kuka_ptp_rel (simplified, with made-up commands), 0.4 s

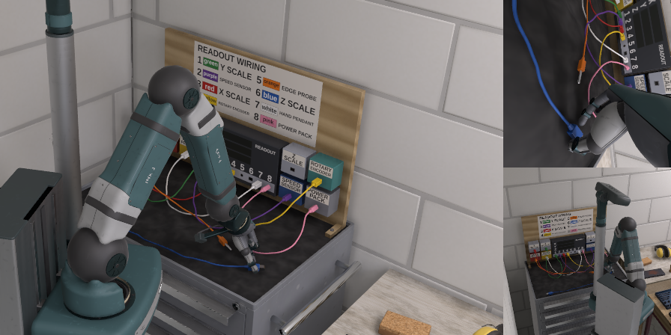R joints -57 28 132 -19 -46, 325 389 11, 45 -9 -89, -4 99 -12, 19, tips 15 7 124, 21 43 118, 5 40 64. Torso joints 732. Base. Camera 471 -1155 1118, -10 87 -48, 99 15 6

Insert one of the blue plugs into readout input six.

PTP_REL {A1 -0.62, A2 0.50, A3 0.03, A4 -1.89, A5 -2.16}
GRIP(18.9)
